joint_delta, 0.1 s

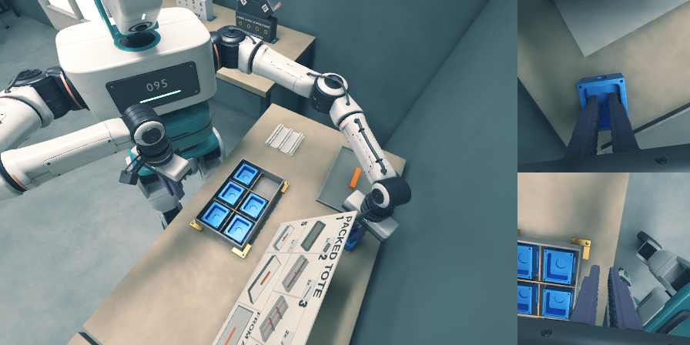R joints 104 26 -92 125 -77 86 -23, 306 -58 1027, 0 0 -100, -86 -51 0, 13. L joints 84 34 -92 47 90 -83 -67, 612 355 910, 0 0 -100, -98 -19 0, 14. Torso joints 409. Base. Camera 694 -44 1629, -47 30 -83, 48 87 4

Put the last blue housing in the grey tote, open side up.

L500499500500500500500515 B500500500
